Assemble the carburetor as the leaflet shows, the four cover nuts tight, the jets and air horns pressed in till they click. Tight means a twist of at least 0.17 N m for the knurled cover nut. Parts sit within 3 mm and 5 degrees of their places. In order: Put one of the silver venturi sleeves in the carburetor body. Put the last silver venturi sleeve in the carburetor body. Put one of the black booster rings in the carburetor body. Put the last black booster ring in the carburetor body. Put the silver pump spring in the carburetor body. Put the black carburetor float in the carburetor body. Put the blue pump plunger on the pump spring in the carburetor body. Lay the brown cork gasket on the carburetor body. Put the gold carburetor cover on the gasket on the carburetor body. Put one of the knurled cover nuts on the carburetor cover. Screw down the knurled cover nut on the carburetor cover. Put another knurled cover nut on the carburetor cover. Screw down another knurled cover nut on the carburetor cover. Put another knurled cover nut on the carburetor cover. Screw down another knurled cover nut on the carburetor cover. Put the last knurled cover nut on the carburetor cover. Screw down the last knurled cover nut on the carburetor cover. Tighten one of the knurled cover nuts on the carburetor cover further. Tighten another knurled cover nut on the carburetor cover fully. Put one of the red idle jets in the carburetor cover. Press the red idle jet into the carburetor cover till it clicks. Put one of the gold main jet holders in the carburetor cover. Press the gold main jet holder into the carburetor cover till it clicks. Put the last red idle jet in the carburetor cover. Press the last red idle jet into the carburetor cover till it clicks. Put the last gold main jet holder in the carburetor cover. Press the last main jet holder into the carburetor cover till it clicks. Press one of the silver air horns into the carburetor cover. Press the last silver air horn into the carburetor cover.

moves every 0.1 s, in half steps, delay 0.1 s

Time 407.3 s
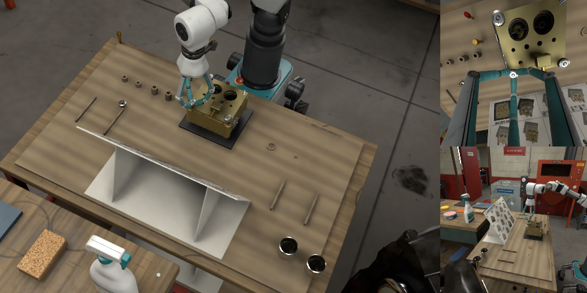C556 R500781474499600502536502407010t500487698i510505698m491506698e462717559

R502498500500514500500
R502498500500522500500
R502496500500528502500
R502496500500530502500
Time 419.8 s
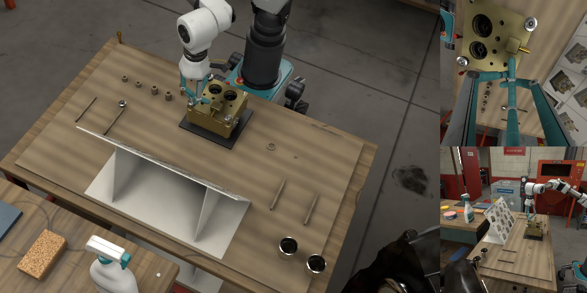C556 R500781472501600503442503418036t500499691i470487683m532478679e467712559

hold
Rt500505499
R506494506
R506486506t500504499
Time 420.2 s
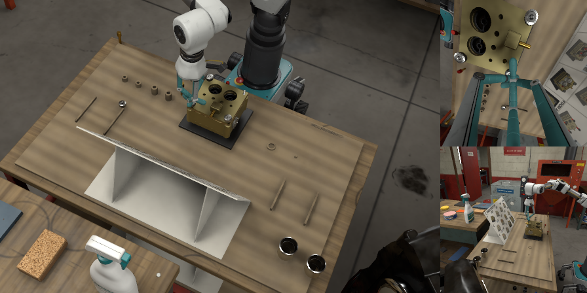C556 R498782472501600503442503418039t500509689i470490683m532480678e466712559

R506480504t500504498
R504474502t500504498
R504472500
R504478500
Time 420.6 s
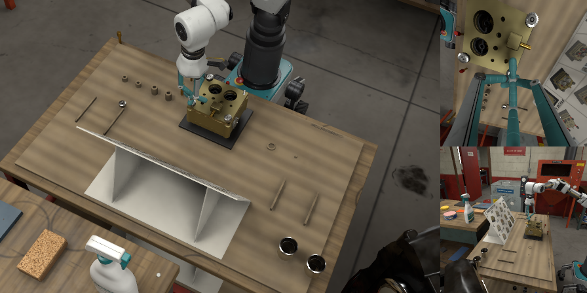C556 R499779472501600503442503418040t500509690i471489683m533479678e467711559

R502486500500492500500t500504498i500495498m494505505
R500492504500470500500t500493503i515503506m480513512
R498496506500448500500t500475508i538517514m459525519e492512499
R499498508500432500500t500469509i545521515m449531521
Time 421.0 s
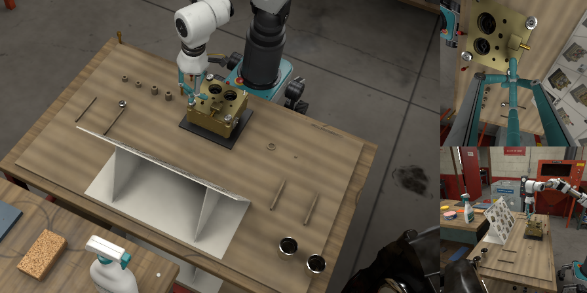C556 R499777472501600503449503414025t500503692i478495687m528483681e466711559

R499498508500424500500t500477505i536515508m461524514
R501498510500420502500i518505502m477515505
R501498508500428502500e490516499
R502498506500450500500
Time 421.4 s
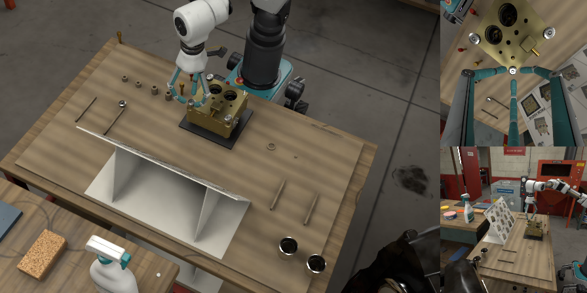C556 R499777473500600503488503401037t500474699i522513699m479512699e464713560

hold
R502496502500490500500
hold
hold
